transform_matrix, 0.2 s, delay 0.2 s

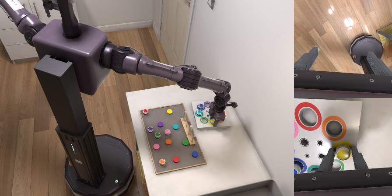R 276 -690 40, 0 0 -100, -83 -56 0, 39. L 437 421 342, 0 0 -100, 0 -100 0, 110. Base. Camera -688 -643 1302, 59 23 -77, 38 -92 2
right matrix: 0.560 -0.828 -0.003 0.276 -0.828 -0.560 0.004 -0.690 -0.005 0.000 -1.000 0.040; gripper: 0.039
left matrix: 1.000 -0.001 -0.002 0.437 -0.001 -1.000 0.000 0.421 -0.002 0.000 -1.000 0.342; gripper: 0.110
base: 0.000 0.000 0.000

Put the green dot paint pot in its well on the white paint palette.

right matrix: 0.560 -0.828 -0.002 0.275 -0.828 -0.560 0.003 -0.690 -0.003 0.000 -1.000 0.056
left matrix: 1.000 0.000 -0.001 0.436 0.000 -1.000 -0.001 0.421 -0.001 0.001 -1.000 0.342
